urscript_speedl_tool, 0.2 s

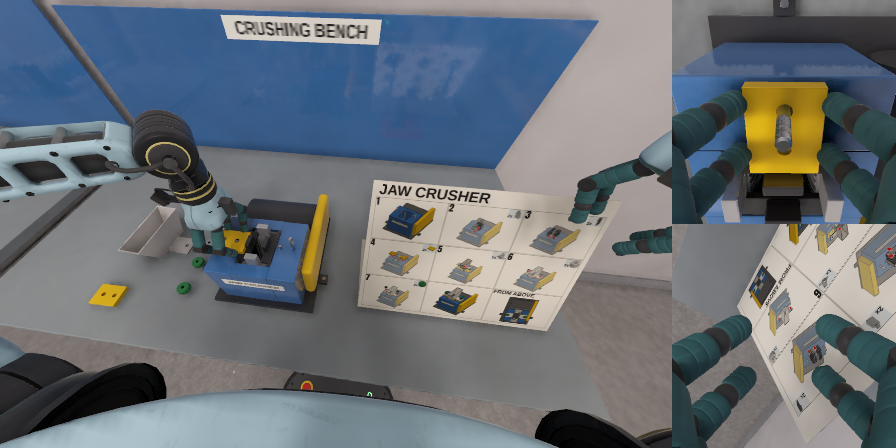R 355 230 174, 1 100 0, -42 0 91, 36, tips 19 -26 131, 19 26 131, -19 26 131, -19 -26 131. L -221 390 258, 0 100 0, 13 0 99, 42, tips 18 30 130, 19 -29 131, -19 -29 130, -19 30 131. Camera 544, 0 80 61, 100 0 0

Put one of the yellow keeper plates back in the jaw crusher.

speedl(in_tool([0.000, 0.000, 0.000, 0.00, 0.00, 0.00]), a=5) # right
rq_move(171) # right
set_thumb([0.000, 0.000, 0.000]) # right
set_index([0.000, 0.000, 0.000]) # right
set_middle([0.000, 0.000, 0.000]) # right
set_ring([0.000, 0.000, 0.000]) # right
speedl(in_tool([0.000, 0.000, 0.000, 0.00, 0.00, 0.00]), a=5) # left
rq_move(188) # left
set_thumb([0.000, 0.051, 0.010]) # left
set_index([0.000, -0.085, 0.020]) # left
set_middle([0.000, -0.090, 0.025]) # left
set_ring([0.000, 0.092, 0.023]) # left
